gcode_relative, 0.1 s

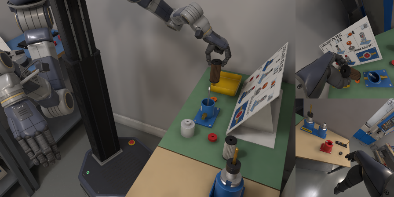R 443 -393 329, 0 0 -100, 100 0 0, 96, tips 15 -12 123, 21 106 124, 4 106 125, -13 107 122, -28 104 102. L 447 349 257, 0 0 -100, -75 -66 1, 36, tips 15 -20 124, 25 -71 125, 6 -71 125, -10 -42 57, -22 -41 51. Base. Camera 992 -455 838, -62 47 -63, 65 75 -7

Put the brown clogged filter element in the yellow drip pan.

T2 G91 G1 X-6.5 Y22.0 Z-8.9 A0.4 B0.3 C1.6 S20.6
T2 M100 (ring) -0.9 -1.5 -1.3
